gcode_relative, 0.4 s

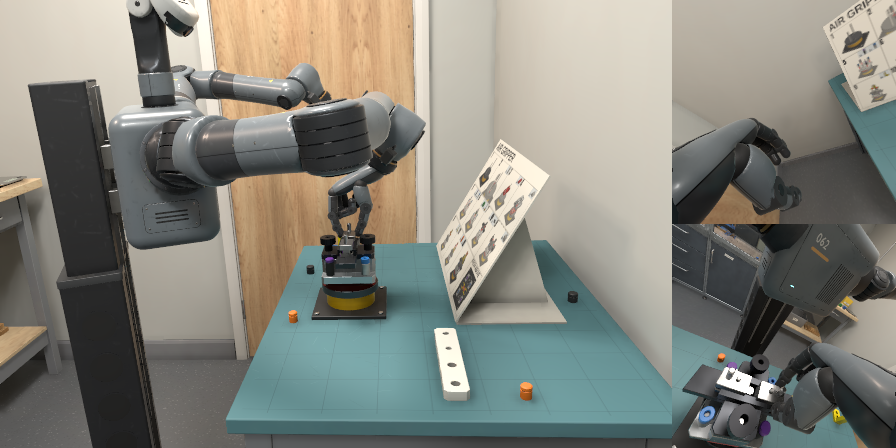R 376 -138 141, -5 -7 -100, -80 60 0, 8, tips 16 29 123, 25 62 125, 6 45 64, -14 43 56. L 515 289 225, 0 0 -100, -100 1 0, 41, tips 17 -18 124, 26 -76 125, 6 -76 125, -13 -40 66. Base. Camera 58 -1152 467, 26 92 -28, 95 -29 -6

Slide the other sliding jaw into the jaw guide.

T1 G91 G1 X-3.6 Y-7.4 Z-0.7 A0.0 B0.0 C0.0 S0.0
T1 M100 (thumb) -1.5 0.8 -0.5
T1 M100 (index) -0.2 -2.4 -1.4
T2 G91 G1 X0.0 Y0.0 Z0.0 A0.0 B0.0 C0.0 S41.0
